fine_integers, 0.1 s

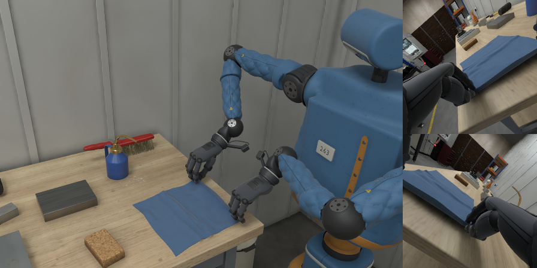R 364 -367 25, 30 1 -95, 95 4 30, 0, tips 16 43 122, 24 56 124, 6 55 123, -13 51 121. L 358 -148 24, 17 -8 -98, -99 -3 -17, 0, tips 17 -44 122, 24 -56 125, 6 -54 123, -13 -51 121. Camera 951 518 742, -50 -74 -45, -84 54 3
36406,-36729,2467,20154,20958,3250,0,1618,4291,12180,2433,5613,12399,560,5456,12325,-1296,5141,12112,35807,-14819,2392,-21887,21438,-2707,0,1716,-4376,12168,2431,-5633,12503,560,-5398,12348,-1288,-5058,12103

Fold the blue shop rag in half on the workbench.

35882,-36824,2394,20339,21148,2939,0,1918,5491,11680,2331,4636,12027,560,5223,12212,-1307,5169,12114,35394,-14894,2449,-22172,21674,-2278,0,1916,-5576,11668,2336,-4468,12056,560,-5098,12248,-1297,-5051,12104
